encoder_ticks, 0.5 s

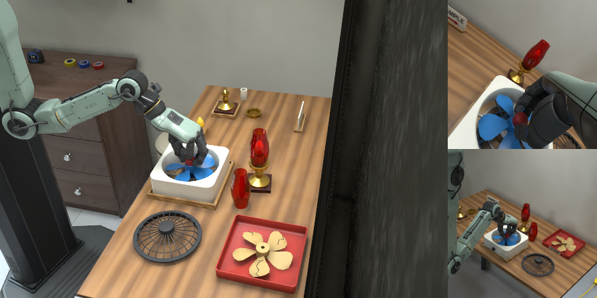R joints -24 -7 122 -10 -75 15, 494 169 88, 5 1 -100, 99 15 5, 19, tips 15 38 147, 31 74 149, 9 78 150, -14 50 69. Torso joints 680. Base. Camera 1109 -682 897, -41 69 -60, 88 48 -4
1772,1963,3432,1934,1191,2217,19,15,38,147,31,74,149,9,78,150,-14,50,69,680,0,0,2048

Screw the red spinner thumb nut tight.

1696,1983,3413,1776,1119,2448,1,30,77,129,28,56,142,6,54,138,-13,51,68,680,0,0,2048
